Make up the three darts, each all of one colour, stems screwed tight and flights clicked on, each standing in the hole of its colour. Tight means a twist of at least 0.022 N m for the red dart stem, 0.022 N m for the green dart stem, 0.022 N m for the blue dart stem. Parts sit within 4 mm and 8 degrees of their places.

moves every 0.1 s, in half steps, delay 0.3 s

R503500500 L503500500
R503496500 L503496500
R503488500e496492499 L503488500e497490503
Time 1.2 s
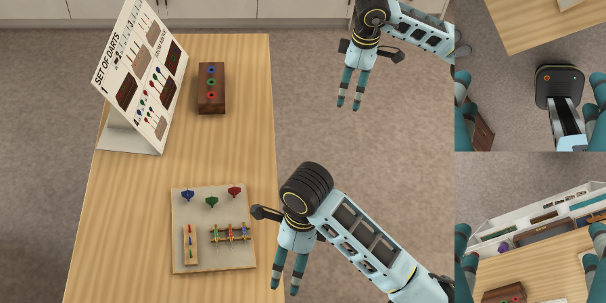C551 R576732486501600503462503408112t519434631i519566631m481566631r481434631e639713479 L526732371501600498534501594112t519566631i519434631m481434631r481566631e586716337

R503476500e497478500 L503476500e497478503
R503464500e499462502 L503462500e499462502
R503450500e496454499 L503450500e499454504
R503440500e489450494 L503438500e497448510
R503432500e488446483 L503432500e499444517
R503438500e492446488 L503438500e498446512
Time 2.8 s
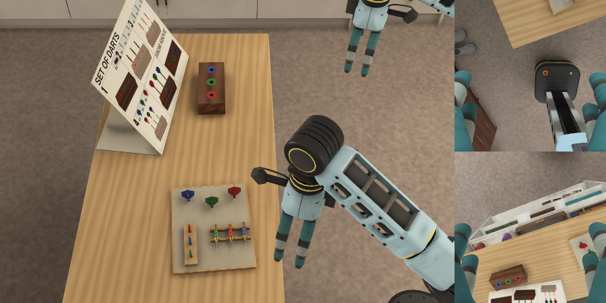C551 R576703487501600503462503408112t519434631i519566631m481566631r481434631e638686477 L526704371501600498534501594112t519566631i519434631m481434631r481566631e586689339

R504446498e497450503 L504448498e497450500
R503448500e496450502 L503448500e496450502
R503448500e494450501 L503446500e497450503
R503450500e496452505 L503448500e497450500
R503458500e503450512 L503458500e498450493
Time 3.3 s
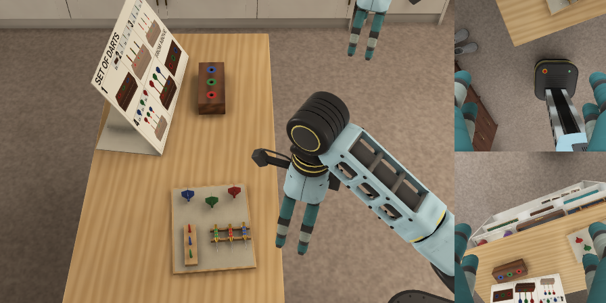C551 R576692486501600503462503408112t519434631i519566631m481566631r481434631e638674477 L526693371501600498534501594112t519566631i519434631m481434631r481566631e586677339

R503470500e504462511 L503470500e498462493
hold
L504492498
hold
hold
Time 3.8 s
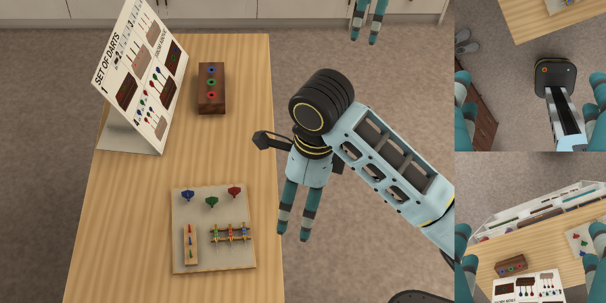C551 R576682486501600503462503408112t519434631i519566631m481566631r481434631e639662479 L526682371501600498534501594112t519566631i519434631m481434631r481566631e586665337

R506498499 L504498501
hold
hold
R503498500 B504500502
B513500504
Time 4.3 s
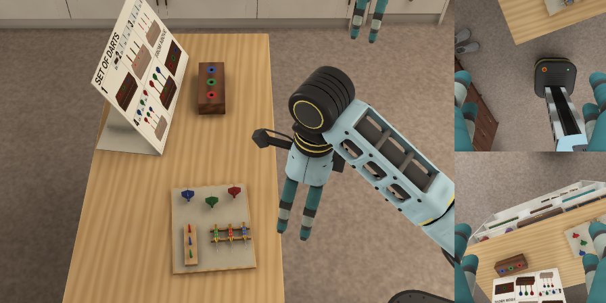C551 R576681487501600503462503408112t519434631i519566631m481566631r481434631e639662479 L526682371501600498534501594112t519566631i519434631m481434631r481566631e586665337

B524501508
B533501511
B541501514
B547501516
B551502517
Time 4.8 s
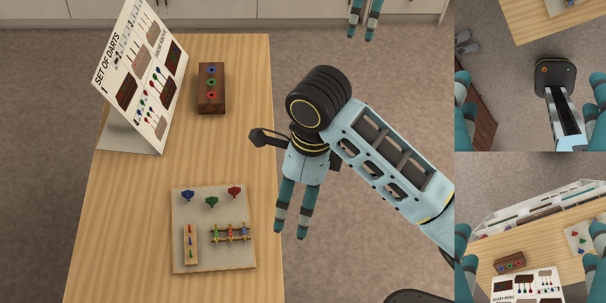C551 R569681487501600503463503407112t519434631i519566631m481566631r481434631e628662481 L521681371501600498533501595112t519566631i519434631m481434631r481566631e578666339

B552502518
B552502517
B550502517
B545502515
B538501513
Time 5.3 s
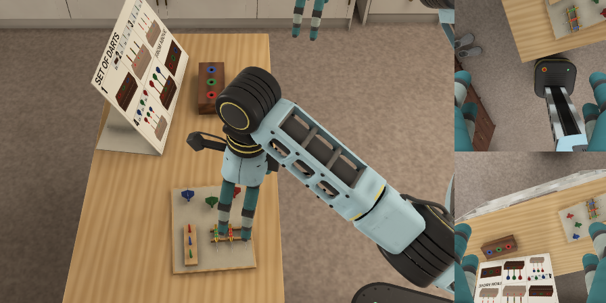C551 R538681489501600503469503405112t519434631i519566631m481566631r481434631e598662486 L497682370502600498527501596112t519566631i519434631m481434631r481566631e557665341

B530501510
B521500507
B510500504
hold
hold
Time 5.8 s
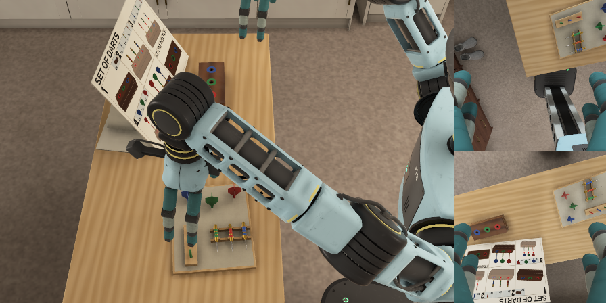C551 R514681489501600503474503404112t519434631i519566631m481566631r481434631e577662489 L479682368502600498522501597112t519566631i519434631m481434631r481566631e543665341

hold
hold
hold
hold
hold
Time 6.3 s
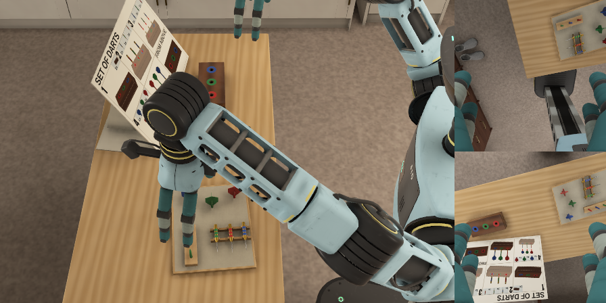C551 R514681488500600503474503403112t519434631i519566631m481566631r481434631e576662489 L479681367501600499522501598112t519566631i519434631m481434631r481566631e542665341

hold
R504502498
R494518495503492497500
R474554487505478491500
R454604471508454486500e452540502
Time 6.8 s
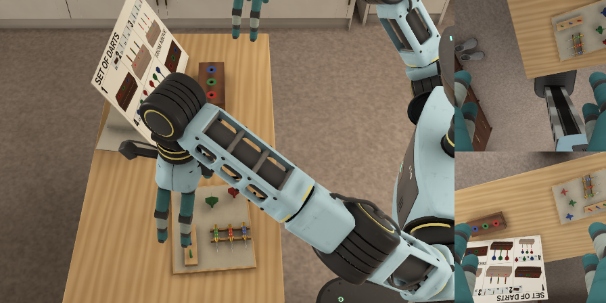C551 R513681488501600503474503403112t519434631i519566631m481566631r481434631e576662489 L478682368502600498522501598112t519566631i519434631m481434631r481566631e542665341

R438658453509430482500e434560509
R434702429508406478500e423584510
R441734404502386478500e415604506
R458750377494368482500e415624506 L503500500
R478746354483360489500e427636505
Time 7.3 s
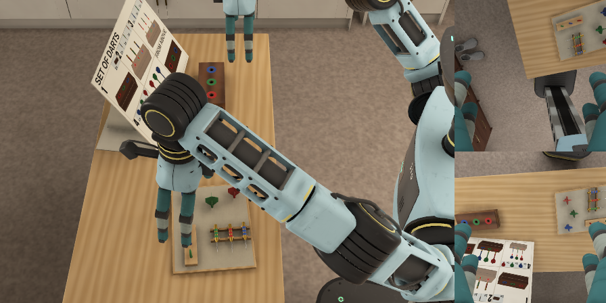C551 R504700484508599509504509400112t519434631i519566631m481566631r481434631e566671490 L478682368502600498522501598112t519566631i519434631m481434631r481566631e542665341

R502724338474360497500e439640502
R519690333465368505500e454638499
R530646342462384513500e470628502
R530604363462406516500e485610503
R528566394467432515500e492584501
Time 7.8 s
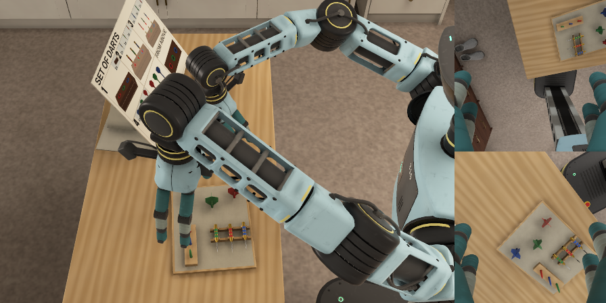C551 R493747461510599513580500440112t519434631i519566631m481566631r481434631e553693490 L478682368502600498522501598112t519566631i519434631m481434631r481566631e542665341

R519536431477458512500e496556502
R512514466487478507500e502532504
hold
hold
hold
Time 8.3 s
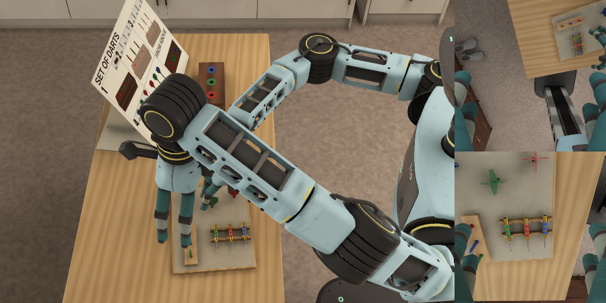C551 R495771431499600492600501502112t519434631i519566631m481566631r481434631e549714489 L478682367502600499522501598112t519566631i519434631m481434631r481566631e542666342

hold
hold
hold
R504498501
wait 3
R502506501t500506500i500494500m500494500r500506500
R502512501t500512500i500488500m500488500r500512500
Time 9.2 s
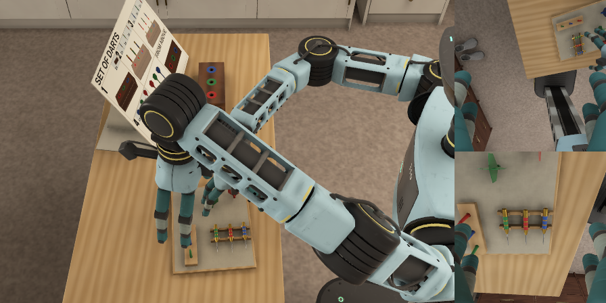C551 R496772429498599489600502506112t519434631i519566631m481566631r481434631e549716490 L478682367502600499522501598112t519566631i519434631m481434631r481566631e542666342

R503520503t500512500i500488500m500489500r500511500
R503524503t500511500i500489500m500489500r500511500
R503526503t500511500i500489500m500489500r500511500
R504528501t500511500i500489500m500489500r500511500
R504528501t500511500i500489500m500489500r500511500
R503528500t500511500i500489500m500490500r500510500
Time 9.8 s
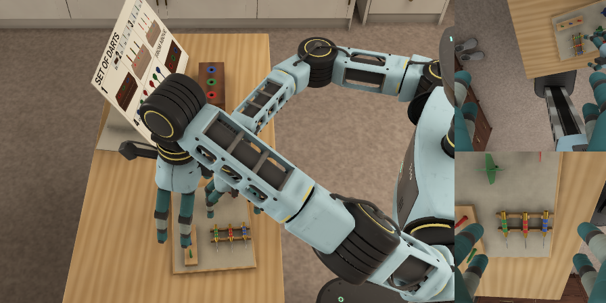C551 R496775429498599489600502506087t519449631i519552631m481552632r481448632e549718490 L478682367502600499522501598112t519566631i519434631m481434631r481566631e542666342

R502524501t500511500i500489500m500489500r500511500
R502518501t500512500i500489500m500489500r500511500
R502512501t500512500i500488500m500489500r500511500
R502506501t500513499i500488499m500488499r500512499
Rt500508499i500487499m500487499r500513499
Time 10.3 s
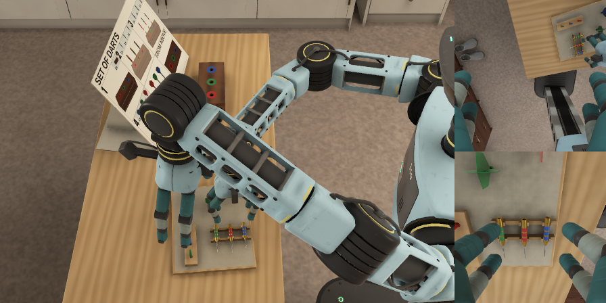C551 R496781429498599489600502506053t519467631i519536632m481536632r481464632e549721490 L478682367502600499522501598112t519566631i519434631m481434631r481566631e542666342

Rt500506500i500492500m500488500r500512500
Rt500504500i500495500m500495500r500505500
Rt500501500m500498500r500502500
Rt500505499i500492498m500493498r500507498
R502504501500502500500t500501500i500499500m500498500r500502500
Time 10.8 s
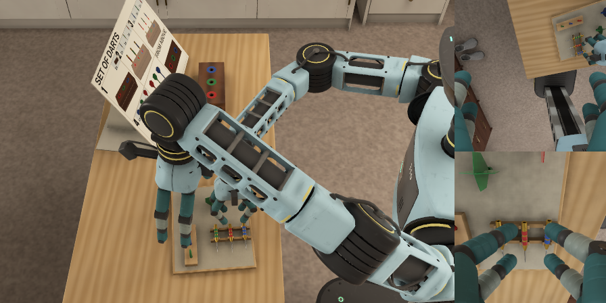C551 R496783429498599489600502506024t519481631i519521631m481521631r481479631e549721490 L478682367502600499522501598112t519566631i519434631m481434631r481566631e542666342

R496528499t500504499i500494498m500493498r500507498
R490552500499504502500t500498501i500501501m500501501r500499501
R490560500
R494552501i500502501
R500538500
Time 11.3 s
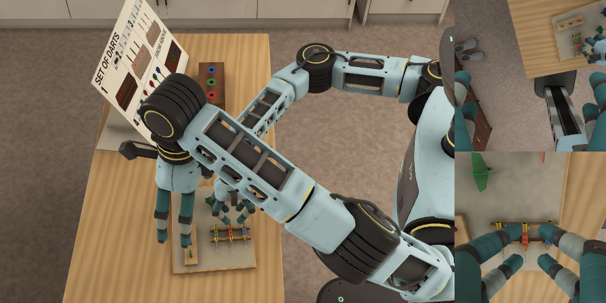C551 R495784429498599489600502505015t519485631i519516630m481515630r481485630e549722489 L478682368502600498522501598112t519566631i519434631m481434631r481566631e542666342

R502526501m500501500r500499500
R503514500
hold
hold
hold
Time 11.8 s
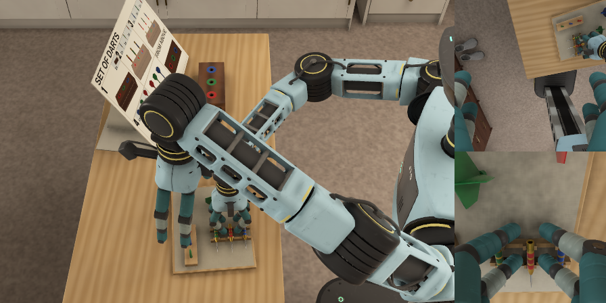C551 R494794429498599489600503504017t519483631i519516631m481516631r481484631e549727487 L478682368502600498522501598112t519566631i519434631m481434631r481566631e542666342

Rt500506500i500495500m500495500r500505500
hold
Rt500506500i500495500m500495500r500505500
Rt500506500i500495500m500495500r500505500
Rt500506500i500495500m500495500r500505500
Rt500506500i500495500m500499500r500505500
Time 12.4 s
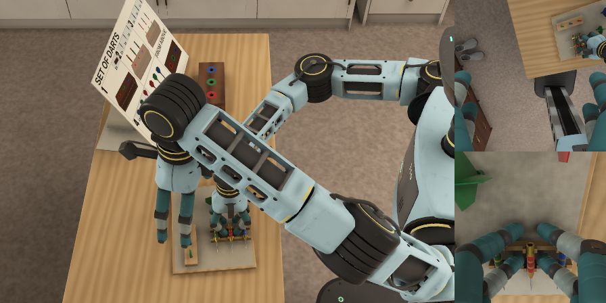C551 R494795429498599489600503504010t519487632i519514631m481514631r481486631e549727487 L478682367502600499522501598112t519566631i519434631m481434631r481566631e542666342

Ri500495500r500500499
Rt500503498i500496498m500494497r500505497
Rt500504497i500495497m500492497r500507497
Ri500495497m500492497
hold
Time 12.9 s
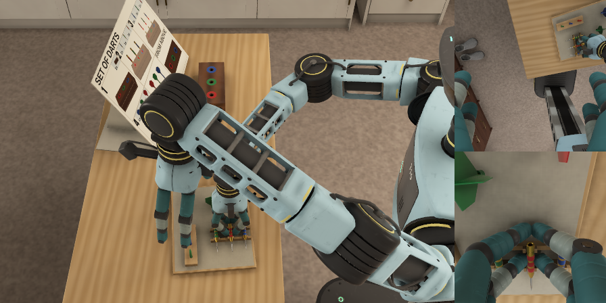C551 R494795429497599489600503504000t519495632i519508632m481511632r481490632e549727487 L478682367502600498522501598112t519566631i519434631m481434631r481566631e542666342

hold
R502490501
R503478503500498503500
R500454510496482515500
R497436520492464529500
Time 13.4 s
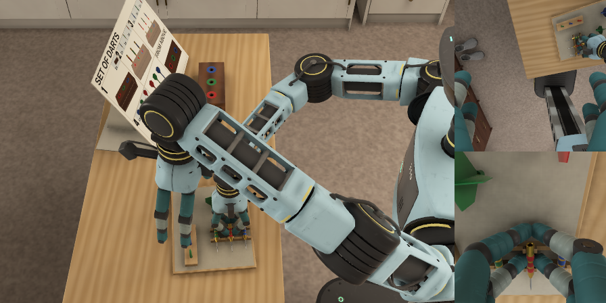C551 R494795429498599489600503504000t519495631i519508631m481510631r481490631e549727487 L478682368502600498522501598112t519566631i519434631m481434631r481566631e542666342

R494428536489450542500
R492432552488446547500
R488440575491446549500
R486452597494448549500
R485464618496452550500
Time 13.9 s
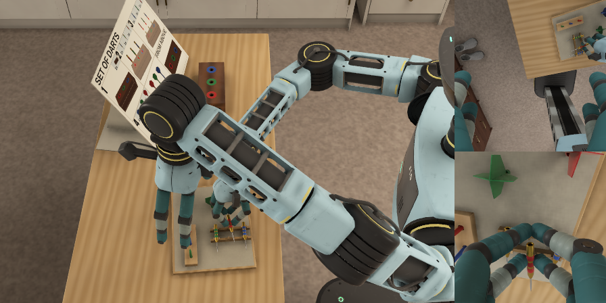C551 R491784432483597482595521524000t519495631i519508631m481510631r481490631e553722500 L478682367502600499522501598112t519566631i519434631m481434631r481566631e542666342

R483474633496456553500
R484480641497464554500
R486484645501470557500
R489484645505478558500
R490484643508482560500e609504549
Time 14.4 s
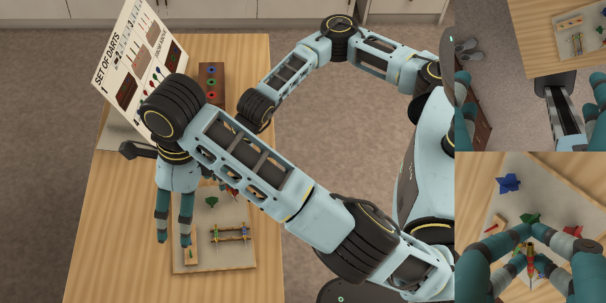C551 R487773450459586468569552551000t519495631i519508631m481510631r481490631e568721519 L478682368502600499522501598112t519566631i519434631m481434631r481566631e542666342

R490484643514488562500e601498537
R490484641520492565500
R493484640528496564500
R494484636534500563500
R495484634541504561500
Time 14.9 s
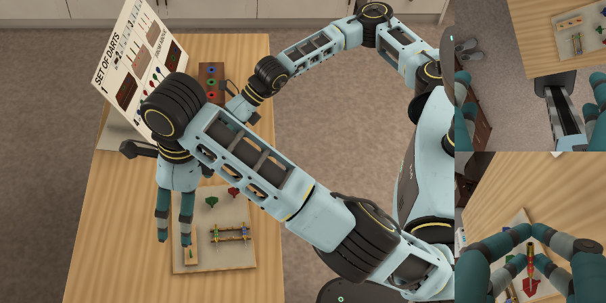C551 R483767483430560462527572564000t519495631i519508631m481510631r481490631e597723534 L478682368502600498522501598112t519566631i519434631m481434631r481566631e542665341

R495486624545506556500
R496488607545506549500e530534498 Le499502502
R496490589544506541500e523550493 Le496502505
R496492584544508535500e519554489
R497492587549510534500
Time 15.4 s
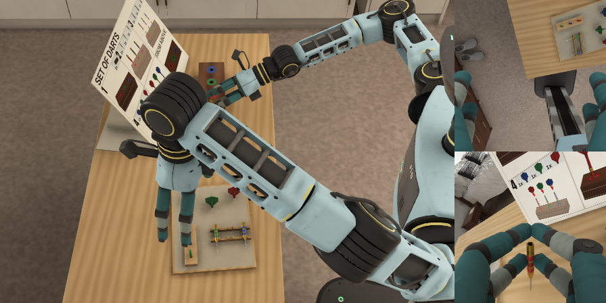C551 R483762509410534473499560580000t519495631i519508631m481510631r481490631e607723536 L478682368502600498522501598112t519566631i519434631m481434631r481566631e542665341

R498498583554510535500
R499510558552506528500
R499518533542504521500
R500518510528502513500
R502514501515500507500
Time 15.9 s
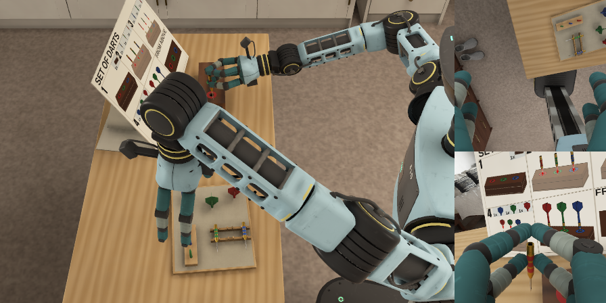C551 R482760527402514486490526596000t519495631i519508631m481510631r481490631e611732535 L478682368502600498522501598112t519566631i519434631m481434631r481566631e542666342

R503506497506500502500
hold
hold
hold
hold
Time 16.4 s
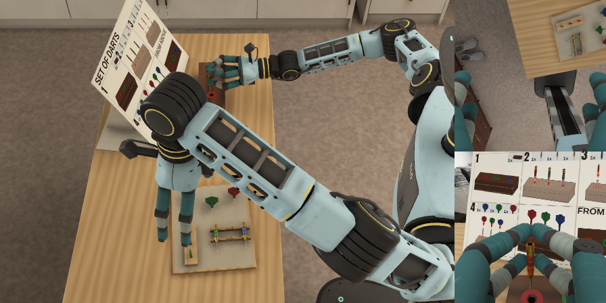C551 R483764531401507489490504599000t519495631i519508631m481510631r481490631e611737534 L478682368502600498522501598112t519566631i519434631m481434631r481566631e542666342

hold
R501498496
hold
R502498494
R501498496
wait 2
R506504499
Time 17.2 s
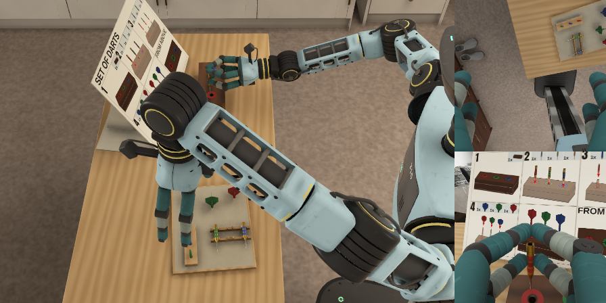C551 R482764531401507490490504599000t519495631i519508631m481510631r481490631e611737534 L478682368502600498522501598112t519566631i519434631m481434631r481566631e542666342

R509508502
R507514503
R506518502
R504524498
R503528497
R503532497
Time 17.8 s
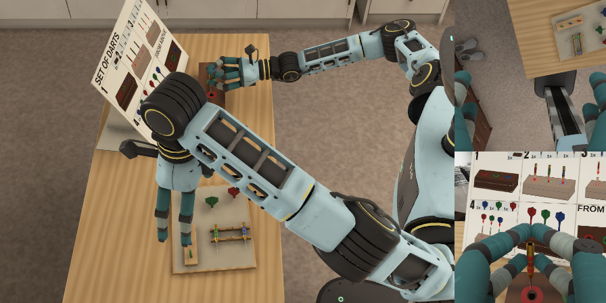C551 R483766532401507490490504599000t519495631i519508631m481510631r481490631e610737533 L478682368502600498522501598112t519566631i519434631m481434631r481566631e542666342

R503532497
R501530498
R501526498
R501522498
R501518498
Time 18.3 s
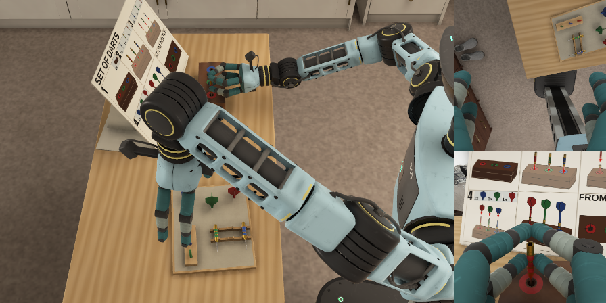C551 R483773532401507490490504599000t519495631i519508631m481510631r481490631e609740532 L478682368502600498522501598112t519566631i519434631m481434631r481566631e542666342

R503512497
R501508498
hold
hold
hold
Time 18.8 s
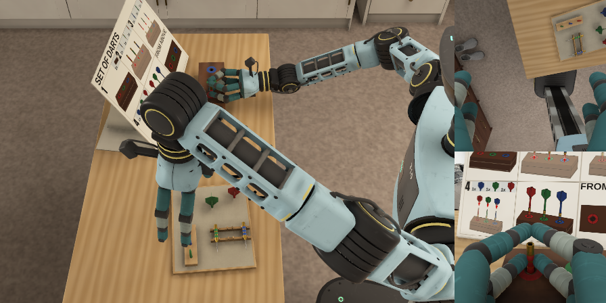C551 R483777532401507490490504599000t519495631i519508631m481510631r481490631e608742531 L478682368502600498522501598112t519566631i519434631m481434631r481566631e542666342

Rt500502499i500496498m500494498r500506498
Rt500496500i500501499m500499499r500501499
Rt500490500i500507500m500504499r500495499
Rt500489501i500509501m500506500r500494500
Rm500506500r500494500
Rt500497500
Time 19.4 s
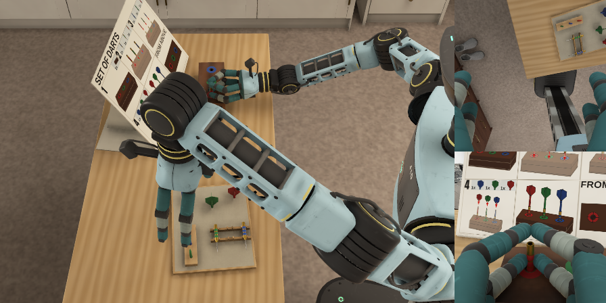C551 R483778532401507490490504599002t519491631i519509630m481511631r481489631e607742531 L478682368502600498522501598112t519566631i519434631m481434631r481566631e542666342

Rm500502500r500499500
hold
R503488497
R503474497
R504448495494500501500
R505420491483500502500
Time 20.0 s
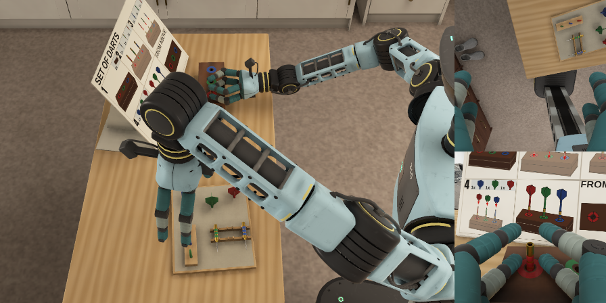C551 R483778532401507490490504599017t519484631i519516631m481517631r481483631e607742531 L478682368502600498522501598112t519566631i519434631m481434631r481566631e542666342

R506402474467498499500
R503396451453494491500
R501410432450490483500
R499434422455488477500
R498456419460488473500e495464509
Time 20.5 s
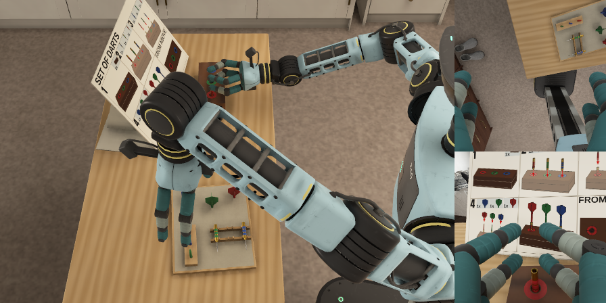C551 R483766531401506489490513599017t519484631i519517631m481517631r481484631e611737534 L478682368502600498522501598112t519566631i519434631m481434631r481566631e542666342

R499468418463488473500e484454507 Le498498499
R500476398462488462500e474466507
R500482372459486452500e463482501
R499490351462488442500
R499494345468490438500
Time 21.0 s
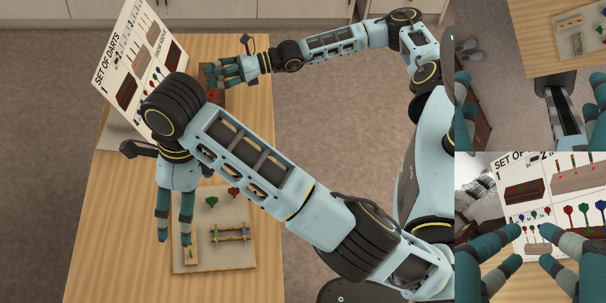C551 R482752517404517478489547588017t519484631i519517631m481517631r481484631e612728536 L478682368502600498522501598112t519566631i519434631m481434631r481566631e542665341

R500500346476496437500
R502500348480502438500
R502500348486508440500
R502500348489514443500e370502445
R503500349492520443500
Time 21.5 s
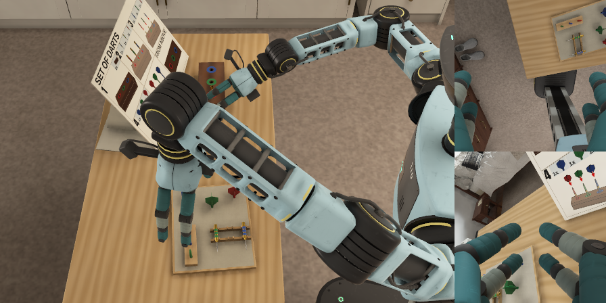C551 R481751488419546464507569572017t519484631i519517631m481517631r481484631e600728534 L478682368502600498522501598112t519566631i519434631m481434631r481566631e542665341

R508502350494528444500
R509506351495536442500
R508516355495544442500
R507532373498550442500e397476376
R510550395499552443500e417482377
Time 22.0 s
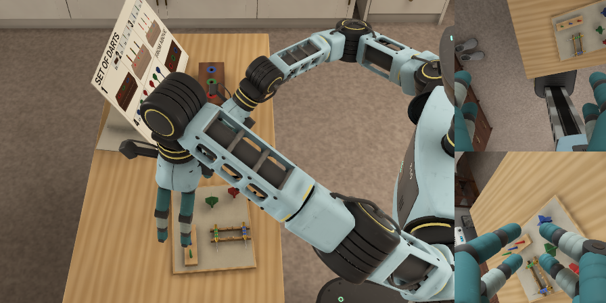C551 R480754456442574466545564562017t519484631i519517631m481517631r481484631e573729522 L478682368502600498522501598112t519566631i519434631m481434631r481566631e542666342

R510560423503550448500
R510564446502546453500
R508566465503542458500
R505568478503538461500
R504562488503534467500
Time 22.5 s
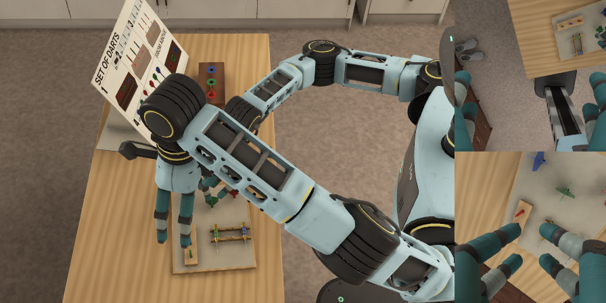C551 R482766430472594482588532534017t519484631i519517631m481517631r481484631e550726493 L478682367502600498522501598112t519566631i519434631m481434631r481566631e542665341

R505552494503528474500
R504536498502520481500
R504524501502512488500
hold
hold
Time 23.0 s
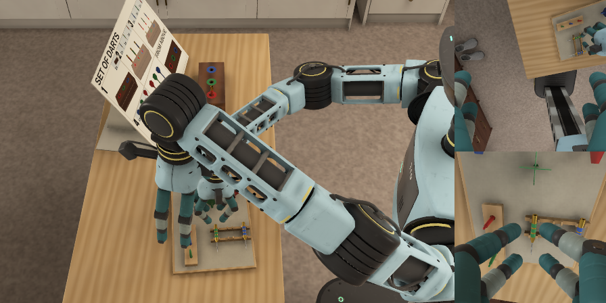C551 R484780427493599489599508511017t519484631i519517631m481517631r481484631e548728481 L478682367502600498522501598112t519566631i519434631m481434631r481566631e542665341

hold
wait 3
R502500504
hold
hold
hold
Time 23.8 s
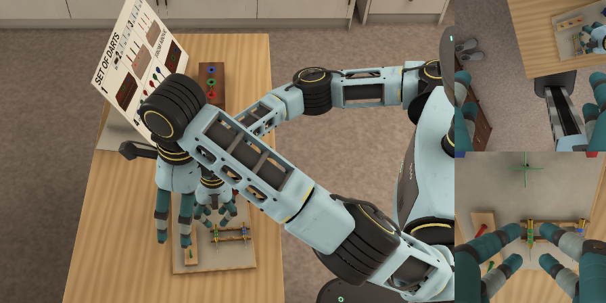C551 R485783427498599490600503506017t519484631i519517631m481517631r481484631e547729479 L478682367502600499522501598112t519566631i519434631m481434631r481566631e542665341

R505524504500502500500
R505550507
R505560507
R502552504499502502500
R503536503
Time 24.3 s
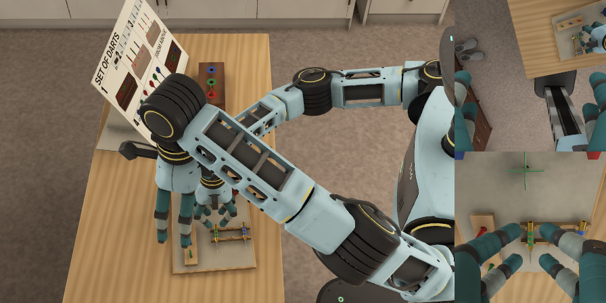C551 R485787428498599490600502505017t519484631i519517631m481517631r481484631e548731479 L478682367502600499522501598112t519566631i519434631m481434631r481566631e542665341

R503524503
R503514503
R502506501500500500500
hold
hold
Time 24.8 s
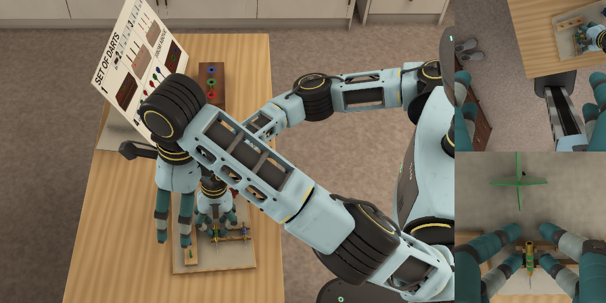C551 R485795429498599489600503504017t519484631i519517631m481517631r481484631e549734479 L478682367502600499522501598112t519566631i519434631m481434631r481566631e542665341

hold
Rt500505500i500495500m500495500r500505500
hold
Rt500505500i500494500m500495500r500505500
Rt500505500i500494500m500495500r500505500
Rt500505500i500494500m500495500r500505500
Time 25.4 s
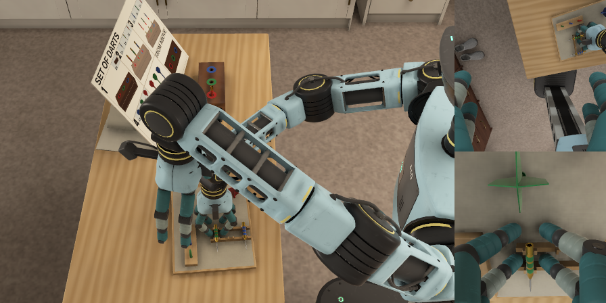C551 R485795429498599490600503504013t519486631i519515631m481515631r481486631e549734478 L478682367502600499522501598112t519566631i519434631m481434631r481566631e542665341

Rt500505500i500494500m500495500r500501500
Rt500504500i500494499m500500499
Rt500501499i500496498m500495498r500506498
R502500501t500502498i500495497m500493497r500509497
hold
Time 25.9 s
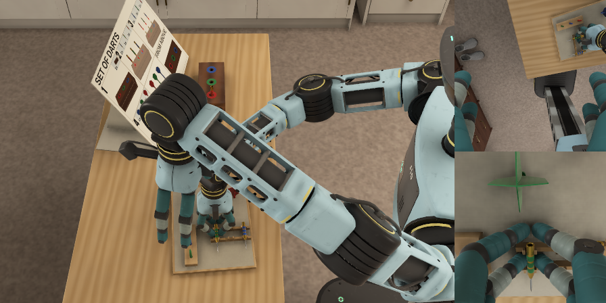C551 R485795429498599490600503504000t519493631i519509631m481511632r481489632e549734478 L478682367502600499522501598112t519566631i519434631m481434631r481566631e542665341

hold
Rr500507497
hold
hold
R504490501
R503478503500496503500
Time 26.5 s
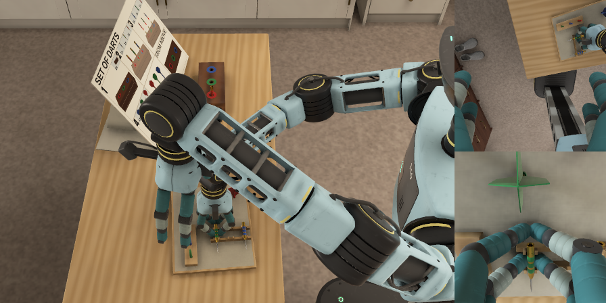C551 R485795429498599489600503504000t519494630i519507630m481510631r481491632e549734478 L478682367502600499522501598112t519566631i519434631m481434631r481566631e542665341

R502450507498482519500
R501424511495466535500
R500408526495454545500
R500406538497448549500
R499414556498448550500
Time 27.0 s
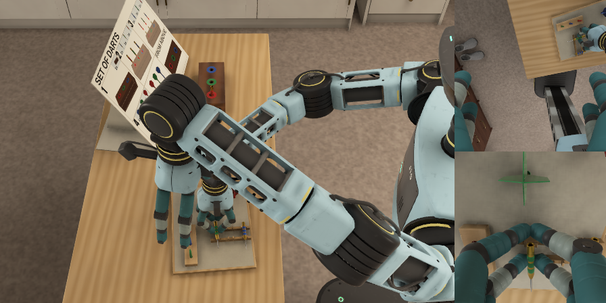C551 R484788429490599488598512513000t519494630i519507630m481510631r481491631e549732484 L478682367502600499522501598112t519566631i519434631m481434631r481566631e542665341

R498422573500448551500
R498430596502450552500
R497440616504452552500
R497454631506458551500
R497468641507464549500
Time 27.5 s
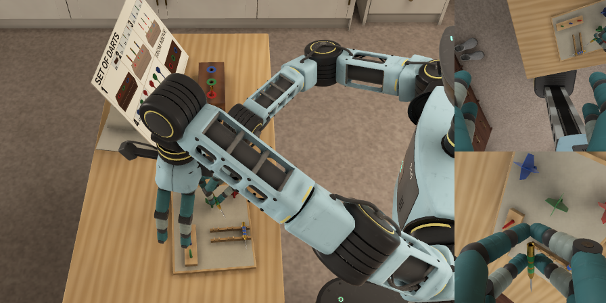C551 R482770437462590478579543544000t519494630i519507630m481511631r481491631e555728502 L478682367502600499522501598112t519566631i519434631m481434631r481566631e542665341

R498480647507472546500
R498488647508480545500
R500494646509486543500
R502496645511490544500
R505498645512494546500
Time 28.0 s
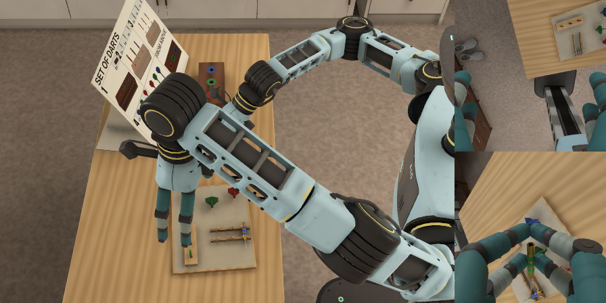C551 R480759468437571467539565565000t519494630i519507630m481511631r481491631e582728528 L478682368502600498522501598112t519566631i519434631m481434631r481566631e542665341

R505498645515498548500
R506498643520502549500
R504498642526506551500
R504498639531508548500
R503496631535510546500
